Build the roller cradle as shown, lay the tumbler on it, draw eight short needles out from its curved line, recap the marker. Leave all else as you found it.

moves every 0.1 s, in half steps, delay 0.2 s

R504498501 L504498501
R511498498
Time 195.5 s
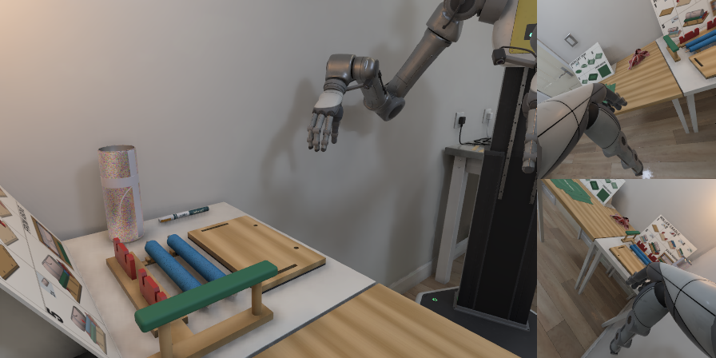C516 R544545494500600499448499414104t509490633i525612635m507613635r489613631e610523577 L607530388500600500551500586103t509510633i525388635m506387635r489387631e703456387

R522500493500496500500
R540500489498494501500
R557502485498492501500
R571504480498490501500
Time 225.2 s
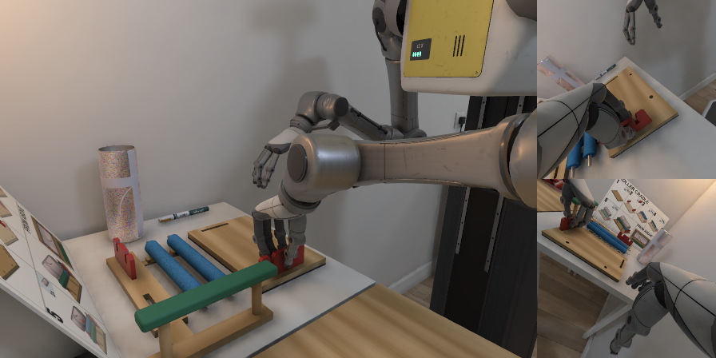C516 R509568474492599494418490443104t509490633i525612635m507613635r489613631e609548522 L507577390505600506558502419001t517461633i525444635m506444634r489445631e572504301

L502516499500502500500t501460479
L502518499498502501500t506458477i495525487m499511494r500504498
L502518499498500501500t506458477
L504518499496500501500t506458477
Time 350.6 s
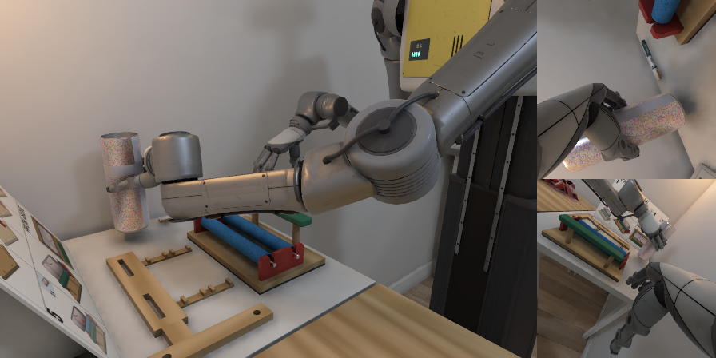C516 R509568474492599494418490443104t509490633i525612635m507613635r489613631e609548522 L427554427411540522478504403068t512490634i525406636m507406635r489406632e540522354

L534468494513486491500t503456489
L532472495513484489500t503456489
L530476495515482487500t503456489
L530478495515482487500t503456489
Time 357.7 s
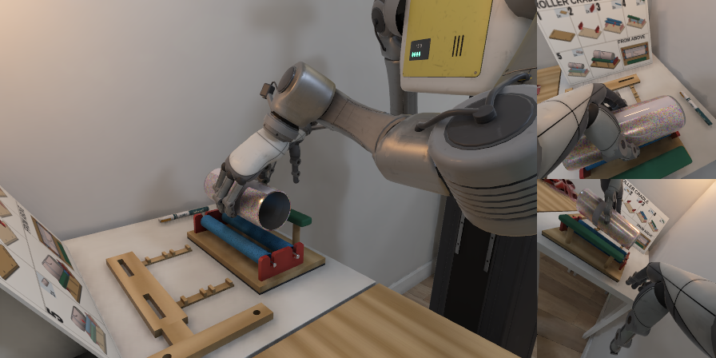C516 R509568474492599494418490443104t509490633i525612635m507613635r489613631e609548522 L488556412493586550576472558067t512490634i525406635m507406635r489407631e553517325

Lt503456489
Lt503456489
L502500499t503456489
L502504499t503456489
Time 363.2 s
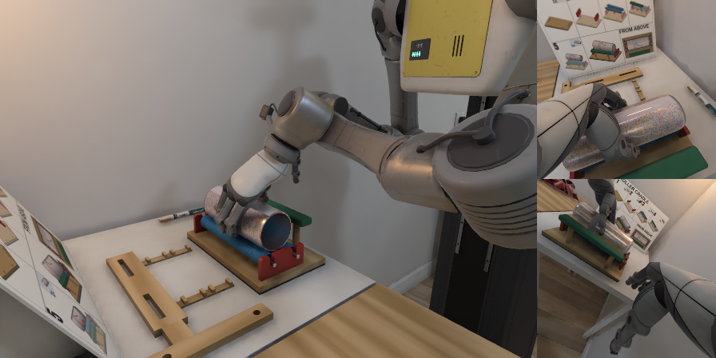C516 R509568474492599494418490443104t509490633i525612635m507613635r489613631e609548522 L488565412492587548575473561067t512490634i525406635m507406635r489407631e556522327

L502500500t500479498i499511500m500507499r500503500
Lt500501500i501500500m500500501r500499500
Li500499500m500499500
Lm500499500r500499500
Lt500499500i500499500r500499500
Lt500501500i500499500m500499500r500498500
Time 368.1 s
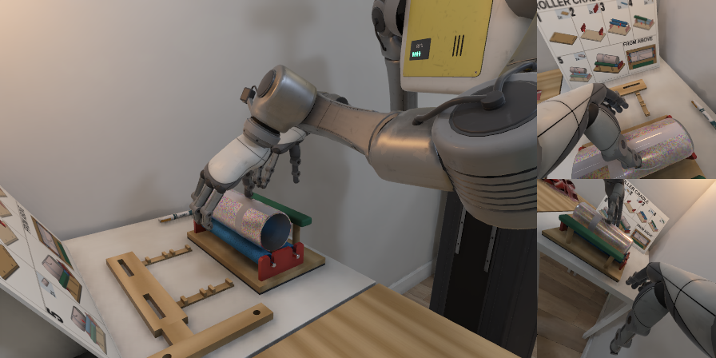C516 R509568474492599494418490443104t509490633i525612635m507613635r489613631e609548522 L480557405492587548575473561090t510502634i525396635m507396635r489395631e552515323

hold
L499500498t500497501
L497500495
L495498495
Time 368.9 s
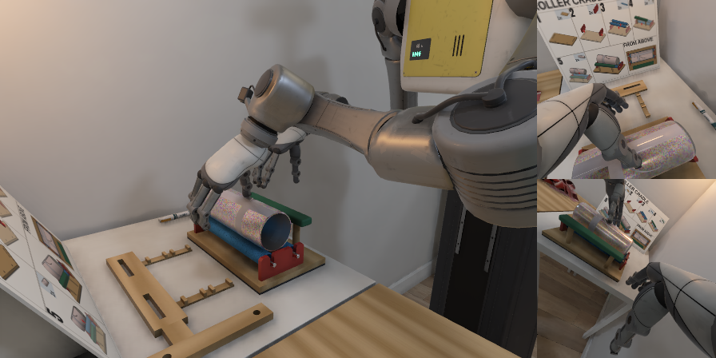C516 R509568474492599494418490443104t509490633i525612635m507613635r489613631e609548522 L479557404492587548575473560090t510503634i525396635m507396635r489395631e552514323

L497500495
L495500495t501494501
L495502495t501494501
L495502495t501493501
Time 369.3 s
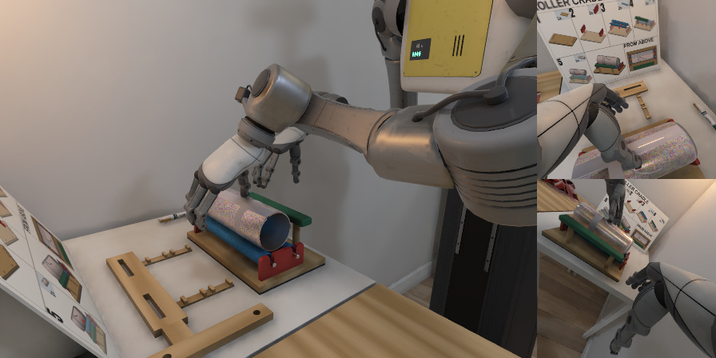C516 R509568474492599494418490443104t509490633i525612635m507613635r489613631e609548522 L478557404492587548575473560091t510503633i525396635m507396635r489395631e552514323

L495502495
L495502495t501491501
hold
Lt501490502
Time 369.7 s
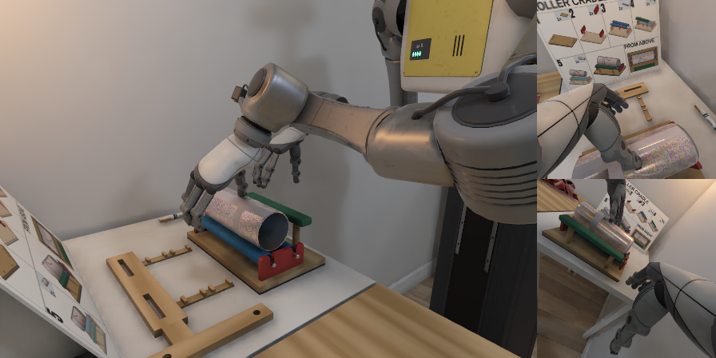C516 R509568474492599494418490443104t509490633i525612635m507613635r489613631e609548522 L476557403493587549575473560092t510504633i525396635m507396635r489395631e552513322

L500504498
Lt502490502
Lt502489502
L502504499
L504502501t502488501
L506502501t502488501
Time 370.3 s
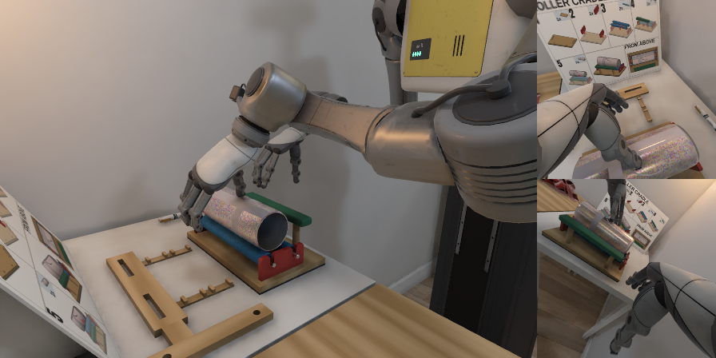C516 R509568474492599494418490443104t509490633i525612635m507613635r489613631e609548522 L476556402493587549575472560091t510504634i525396635m507396635r489395631e552513322

L505502503
L505502503
L505502503
L505502503
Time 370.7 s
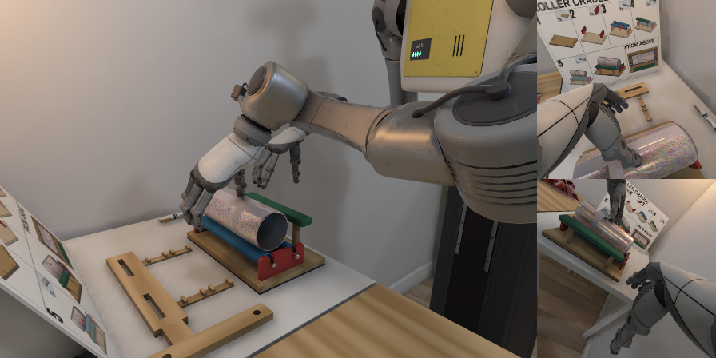C516 R509568474492599494418490443104t509490633i525612635m507613635r489613631e609548522 L476556403493587549575472561088t510501634i525396635m507396635r489395631e552513322

L505502503
L505502503
L505502503t501493501
L507502504t501494501
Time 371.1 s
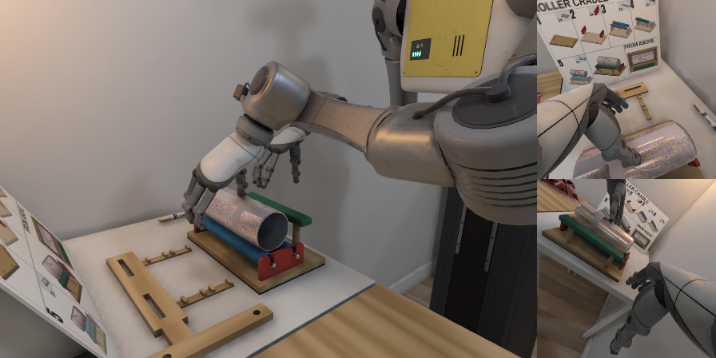C516 R509568474492599494418490443104t509490633i525612635m507613635r489613631e609548522 L477556403493587548575473560086t510499634i525396635m507396635r489395631e552514322

L507502504t501495501
L505502503t501496501
L505502503t500497500
L505500503t500498500
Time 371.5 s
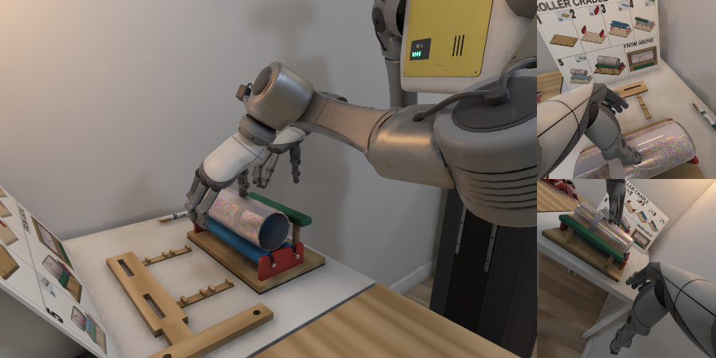C516 R509568474492599494418490443104t509490633i525612635m507613635r489613631e609548522 L478556404492587548575473560085t511498634i525396635m507396635r489395631e552514323

L505500503
L505502505t500499500
L507502506t500501500
Lt500502500
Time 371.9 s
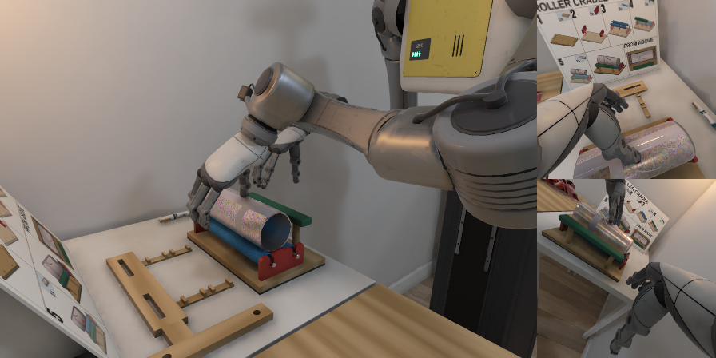C516 R509568474492599494418490443104t509490633i525612635m507613635r489613631e609548522 L479556404492587548575473561084t511497634i525396635m507396635r489395631e552515323

hold
Lt500503500
hold
Lt500503499
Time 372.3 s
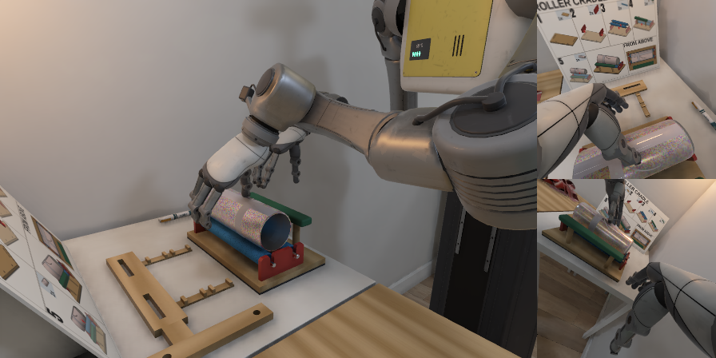C516 R509568474492599494418490443104t509490633i525612635m507613635r489613631e609548522 L479556405492587548575473561086t510499634i525396635m507396635r489395631e552515323

hold
L504496501r500502500
L507490504t500493501i499505500m500503500
L508488508496502501500t500498500i500502500m500502500
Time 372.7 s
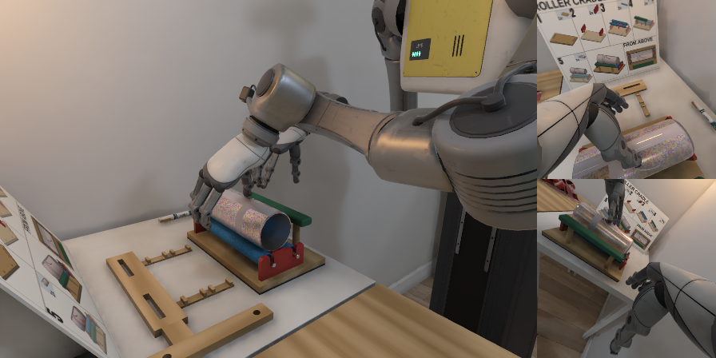C516 R509568474492599494418490443104t509490633i525612635m507613635r489613631e609548522 L479557405492587548575473561089t510502633i525396635m507396635r489395631e552515323

L512488511490502500500
L513488515486502499500
L512490517480502499500i500499500
L512494517476504498500
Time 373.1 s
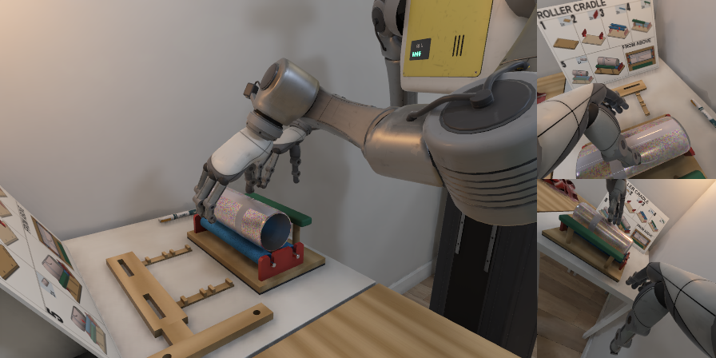C516 R509568474492599494418490443104t509490633i525612635m507613635r489613631e609548522 L481555407493590544575476561085t510499634i525398635m507398635r489397631e551515325

L512496517476504498500
L512496517476504498500
L514498518476504496500e465486535
L514500518478504497500
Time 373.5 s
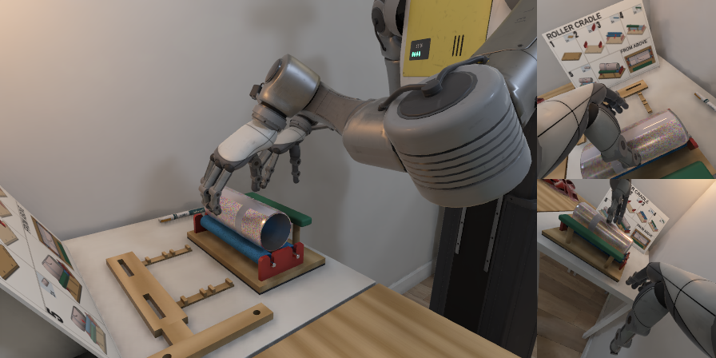C516 R509568474492599494418490443104t509490633i525612635m507613635r489613631e609548522 L484554410494596528577486563085t510500633i525398635m507398635r489397631e544513331

L513504515480502497500
L511512513484502498500
L508524508490502500500
L505532503
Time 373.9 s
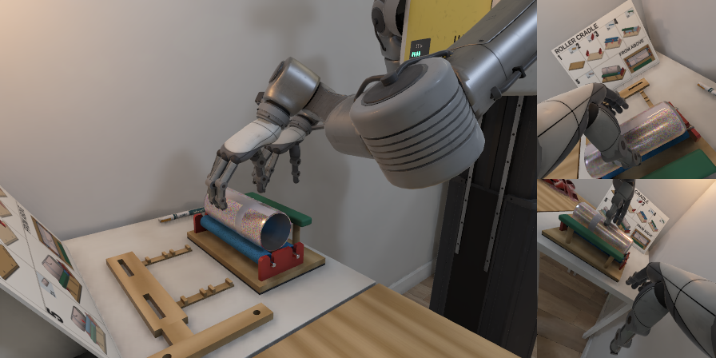C516 R509568474492599494418490443104t509490633i525612635m507613635r489613631e609548522 L486555413497599512578495562085t510500633i525398635m507398635r489397631e538511339

L504536501e505510503
L504532499
L504522499
L502512500
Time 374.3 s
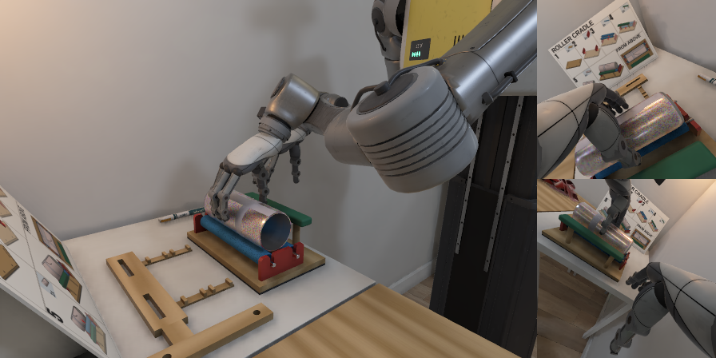C516 R509568474492599494418490443104t509490633i525612635m507613635r489613631e609548522 L487562414497600509578497562085t510500633i525398635m507398635r489397631e538513342

hold
hold
L502498499
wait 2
Lt500497500i500501500m500502500r500502500
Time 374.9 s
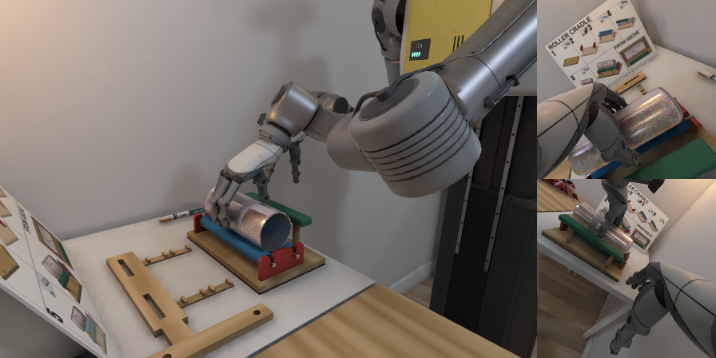C516 R509568474492599494418490443104t509490633i525612635m507613635r489613631e609548522 L487565414497599510578497562085t510500633i525398635m507398635r489397631e539515342

Lt501494500i500505500m500505500r500505500
Lt501494500r500505500
Lt501494500i500505500m500505500r500505500
Lt501494500i500505500m500505500r500505500
Lt501494501i500505500m500505500r500505500
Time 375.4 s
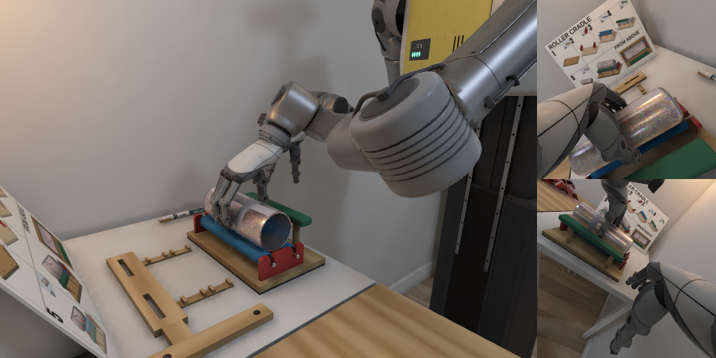C516 R509568474492599494418490443104t509490633i525612635m507613635r489613631e609548522 L487565414497599510578497562075t511494633i525402635m507403635r489402631e539515342

Li500502500m500501500r500505500
Lt501482499i499508500m500504499r500502500
Lt502469496i499515500m500508499r500503500
Lt502466495i499518499m500510499r500504500
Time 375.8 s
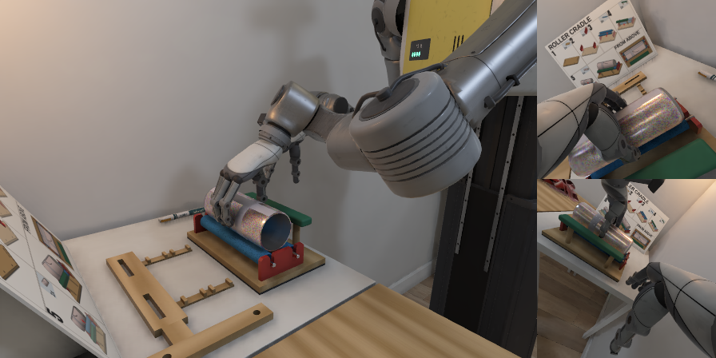C516 R509568474492599494418490443104t509490633i525612635m507613635r489613631e609548522 L487565414497599510579497562071t511493634i525405635m507405635r489405631e539515342

Lt502466494i499519499m500511499r500505500
Lt502467495
L502496500t502467494
L502494500t502467494
L502492500500500498500t502467494
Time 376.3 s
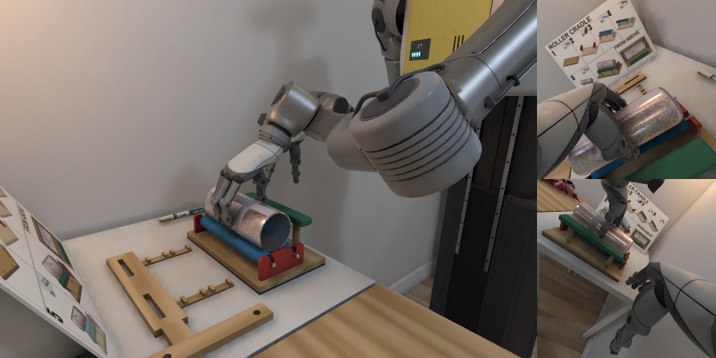C516 R509568474492599494418490443104t509490633i525612635m507613635r489613631e609548522 L487565414497599510579497562069t512490634i525405635m507405635r489405631e539515342

L502492499503500497500t502467495
L500494498506500491500t502467495
L499496498509500488500t502467495
L499496496514500485500t502467494
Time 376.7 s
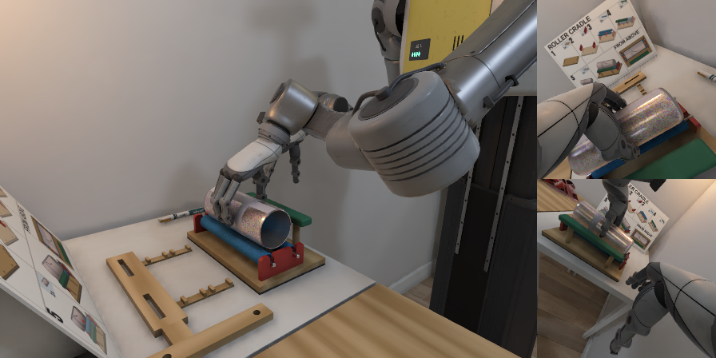C516 R509568474492599494418490443104t509490633i525612635m507613635r489613631e609548522 L487564414498599510578495562069t512490634i525405635m507405635r489405631e539514341

L499496496517500481500t502467494
L497496495517500480500t502467495e502490484
L497498495518500478500t502467495
L497498495517500480500t502467495m499511499
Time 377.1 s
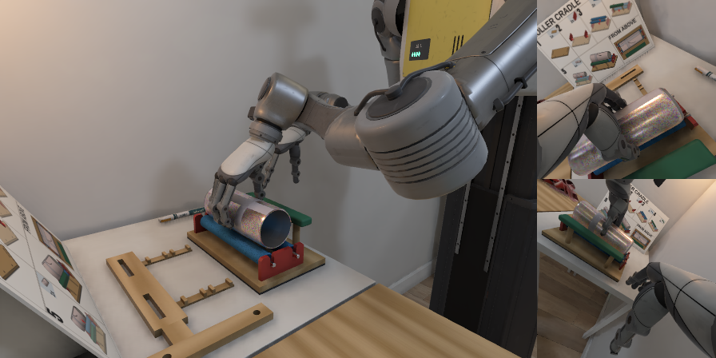C516 R509568474492599494418490443104t509490633i525612635m507613635r489613631e609548522 L487564414510597520577480561069t512490634i525405635m507405635r489405631e540514339

L499498496517500480500t502467494
L499496496514500483500t502467494
L499496496509500490500t501467495
L500498498505500495500t501467495
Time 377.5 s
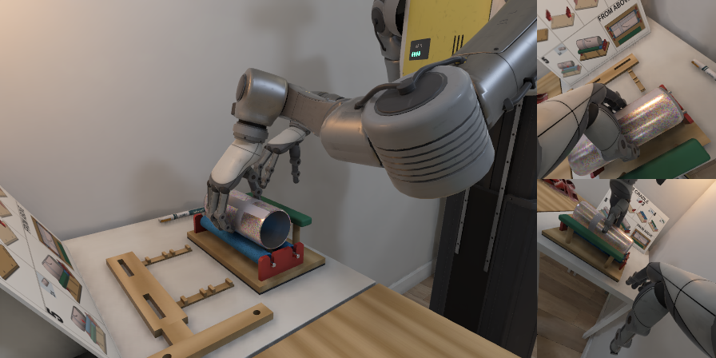C516 R509568474492599494418490443104t509490633i525612635m507613635r489613631e609548522 L487564414526591532572459557069t512490634i525405635m506405635r489405631e540513337

L502500500t501467495
Lt501467495
Lt501467495
Lt501467494
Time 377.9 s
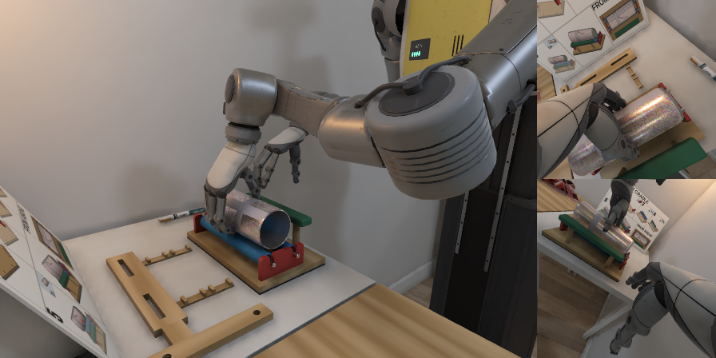C516 R509568474492599494418490443104t509490633i525612635m507613635r489613631e609548522 L486564413531588537569453555069t512490634i525405635m506405635r489405631e541513336

Lt501467494
Lt501467494
L502498499t501467495
L502500499t501467495
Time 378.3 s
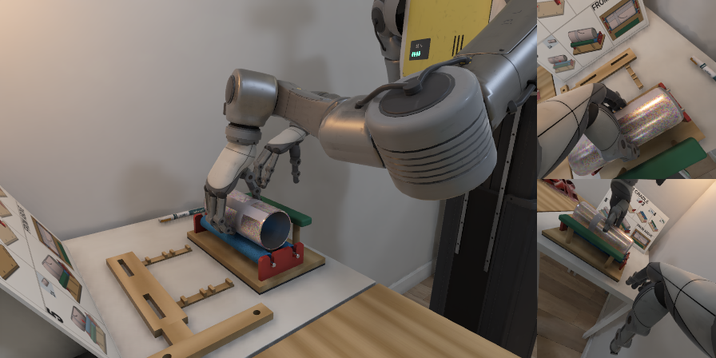C516 R509568474492599494418490443104t509490633i525612635m507613635r489613631e609548522 L486564413531588537569453555069t512490634i525405635m506405635r489405631e541513336

Lt501467495
Lt501467494
Lt500467494
Lt500467494
